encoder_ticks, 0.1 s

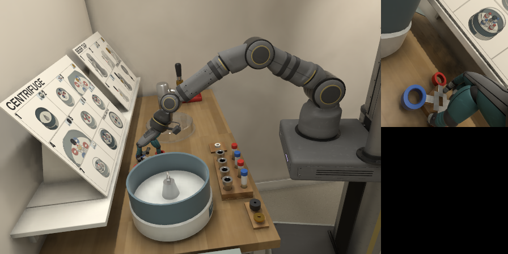R joints -8 51 5 71 16 23 -29, 645 155 28, 0 0 -100, 89 45 0, 32, tips 13 9 104, 13 70 105, 5 37 62. Torso joints 530. Base. Camera 339 905 563, 17 -87 -47, -99 -15 -9
1956,2625,2100,2857,2231,2315,1712,32,13,9,104,13,70,105,5,37,62,530,0,0,2048

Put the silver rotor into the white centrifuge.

1957,2626,2102,2861,2232,2311,1711,32,13,8,104,13,70,105,5,37,62,530,0,0,2048
